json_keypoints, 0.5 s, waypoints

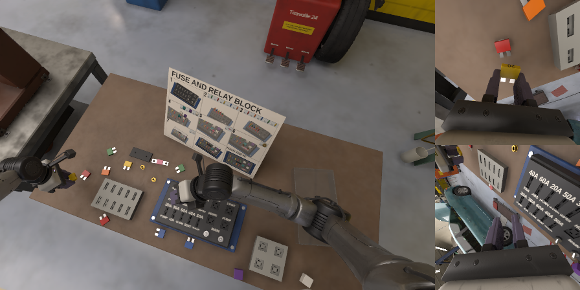R 315 91 1022, 0 71 -71, -1 -71 -71, 19. L 476 506 905, 0 -8 -100, -92 -40 3, 28. Base. Head -11 69. Camera 215 -11 1660, 36 -7 -93, -20 -98 0
{"right": {"points": [314.5, 6.5, 1106.3, 314.6, 105.1, 1035.2, 314.4, 77.7, 1007.8]}, "left": {"points": [475.3, 514.9, 1025.0, 453.7, 496.1, 906.0, 497.7, 515.1, 904.7]}, "base": [0.0, 0.0, 0.000], "head": [-0.197, 1.199]}

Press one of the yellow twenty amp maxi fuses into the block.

{"right": {"points": [315.1, 51.5, 1099.9, 315.3, 150.0, 1028.7, 315.1, 122.6, 1001.3]}, "left": {"points": [383.8, 390.8, 1051.7, 373.3, 333.5, 946.3, 393.0, 336.5, 944.6]}, "base": [-0.1, 0.0, 0.000], "head": [-0.198, 1.199]}
